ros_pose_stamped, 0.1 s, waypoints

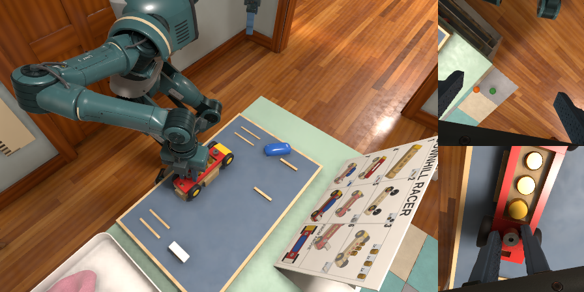R 260 -508 92, 0 0 -100, 100 -4 0, 25. L 352 -15 272, 0 0 -100, 0 100 0, 110. Base. Camera 420 -870 758, -12 58 -81, 98 20 0
right_pose: {position: {x: 0.2601, y: -0.5080, z: 0.0918}, orientation: {x: 0.719, y: 0.694, z: 0.001, w: 0.002}}
right_gripper: {position: 0.0250}
left_pose: {position: {x: 0.3522, y: -0.0150, z: 0.2719}, orientation: {x: 0.000, y: -1.000, z: 0.000, w: 0.000}}
left_gripper: {position: 0.1100}
base: {forward: 0.0000, left: 0.0000, turn_left: 0.000}

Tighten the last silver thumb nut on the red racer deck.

right_pose: {position: {x: 0.2605, y: -0.5086, z: 0.0923}, orientation: {x: 0.623, y: 0.782, z: 0.001, w: 0.001}}
left_pose: {position: {x: 0.3521, y: -0.0150, z: 0.2725}, orientation: {x: 0.000, y: -1.000, z: 0.000, w: 0.000}}
base: {forward: -0.0003, left: -0.0003, turn_left: -0.001}
